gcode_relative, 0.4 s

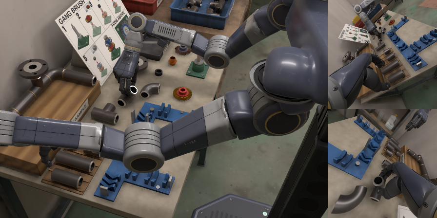R 552 -131 56, 0 0 -100, 6 100 0, 29, tips 15 26 124, 24 71 125, 6 68 124, -10 43 56, -22 42 51. L 585 289 157, 0 0 -100, 0 100 0, 56, tips 15 -12 125, 23 -82 125, 6 -82 125, -10 -40 66, -22 -39 59. Base. Camera 145 749 880, 21 -69 -69, -95 -32 2

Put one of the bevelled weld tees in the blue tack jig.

T1 G91 G1 X11.4 Y-1.0 Z0.3 A0.0 B0.0 C0.0 S13.1
T1 M100 (thumb) 0.3 2.6 -1.2
T1 M100 (index) -0.2 -1.9 -1.1
